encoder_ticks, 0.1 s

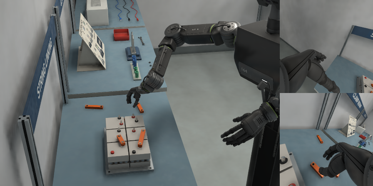R joints 60 69 -91 103 29 -80 144, 482 -447 113, 31 -2 -95, 6 -100 4, 29, tips 12 18 104, 20 60 105, 6 60 105, -8 33 55, -18 33 50. L joints 61 84 -53 127 67 -46 97, 507 251 396, 31 -71 -64, -89 -45 6, 81, tips 13 10 103, 18 -89 104, 3 -89 105, -11 -90 102, -24 -88 86. Torso joints 875. Base. Camera 1248 937 1112, -44 -74 -51, -86 52 -2
2727,2836,1016,3225,2380,1134,3690,29,12,18,104,20,60,105,6,60,105,-8,33,55,-18,33,50,2738,3000,1450,3493,2812,1520,3151,81,13,10,103,18,-89,104,3,-89,105,-11,-90,102,-24,-88,86,875,0,0,2048

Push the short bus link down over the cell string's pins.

2768,2770,899,3131,2428,1123,3833,29,13,18,104,20,60,105,6,60,105,-8,33,55,-17,33,50,2738,3000,1449,3493,2812,1521,3151,81,13,10,103,18,-89,104,3,-89,105,-11,-90,102,-24,-88,86,875,0,0,2048
